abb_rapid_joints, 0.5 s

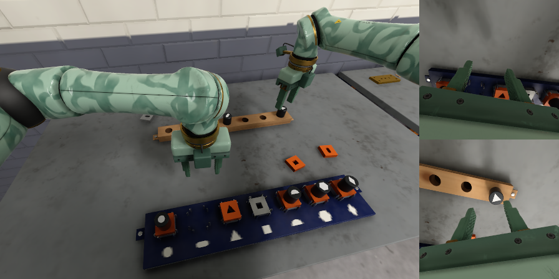R joints 111 26 -110 55 -104 100 -41, 642 -251 96, -1 0 -100, 60 -80 -1, 52. L joints 100 17 -89 113 126 -111 -42, 391 18 81, 0 0 -100, 11 -99 0, 60. Torso joints 269. Base. Head 0 49. Camera 173 0 441, 66 0 -75, 0 -100 0
T_ROB_R: MoveAbsJ [110.9,26.2,-109.8,55.4,-104.2,100.3,-41.1], vmax, fine, tool0;
T_ROB_R: g_MoveTo 52.1;
T_ROB_L: MoveAbsJ [99.7,17.3,-89.0,113.3,126.0,-111.1,-41.8], vmax, fine, tool0;
T_ROB_L: g_MoveTo 60.1;
Set_torso [269.3];
Set_base [0.0,0.0,0.0];
Set_head [0.1,48.8];

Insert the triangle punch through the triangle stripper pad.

T_ROB_R: MoveAbsJ [108.6,23.5,-110.4,48.1,-103.6,99.4,-49.4], vmax, fine, tool0;
T_ROB_L: MoveAbsJ [99.7,17.4,-88.9,113.3,126.0,-111.1,-41.9], vmax, fine, tool0;
Set_head [0.2,48.7];
